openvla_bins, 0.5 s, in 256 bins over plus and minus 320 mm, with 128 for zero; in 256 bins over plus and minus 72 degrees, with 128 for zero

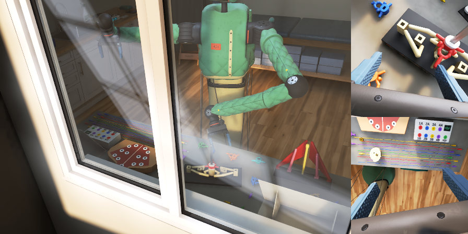R -383 -366 1970, 7 84 53, -97 -5 22, 110. L 269 172 1924, 26 96 -12, -96 24 -13, 93. Base. Camera 2097, -7 -85 -53

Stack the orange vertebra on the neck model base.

128 128 128 128 128 128 255 156 133 155 111 93 107 215 128 128 128
